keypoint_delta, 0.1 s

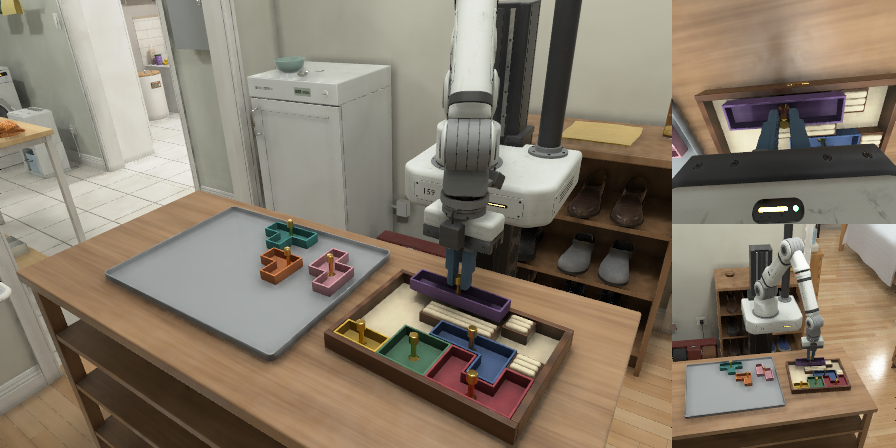R 171 446 663, 0 100 0, 77 0 -64, 12. Base. Camera 1378, -3 45 89, 100 6 0

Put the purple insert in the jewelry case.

R500502500505500496495500504
